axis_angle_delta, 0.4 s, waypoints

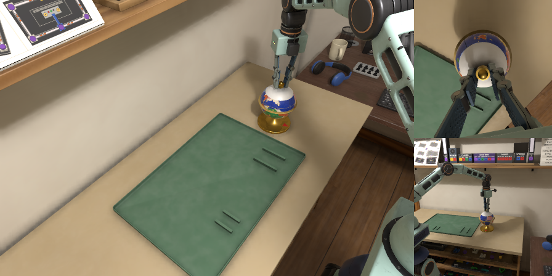R 542 -390 196, 0 0 -100, -68 -73 0, 23. Base. Camera 198 425 791, 45 -53 -72, -78 -63 -3

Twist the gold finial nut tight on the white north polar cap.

position: 0.0 0.0 0.0; rotation: 0.00 0.00 -1.00 11.8; gripper: 1.2
base: 0.0 0.0 0.0
